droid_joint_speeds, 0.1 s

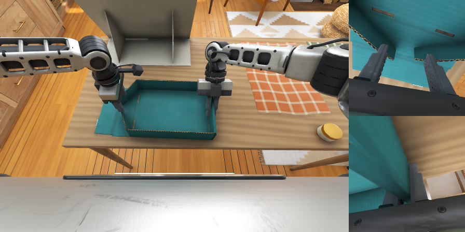R joints 66 23 -97 68 -78 94 -132, 367 -137 29, -60 -1 -80, -5 -100 4, 10. L joints 75 46 -101 108 72 -73 -23, 394 187 66, 2 1 -100, -100 -4 -2, 56. Torso joints 451. Base. Head 0 63. Camera 97 0 524, 46 0 -89, 0 -100 0

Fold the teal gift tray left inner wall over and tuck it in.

[0.01, 0.01, 0.00, 0.03, 0.00, 0.00, 0.02, 1.00, 0.00, 0.00, 0.00, 0.01, 0.00, 0.00, 0.00, 0.48, 0.000, 0.000, 0.000, 0.00, 0.00, 0.00]
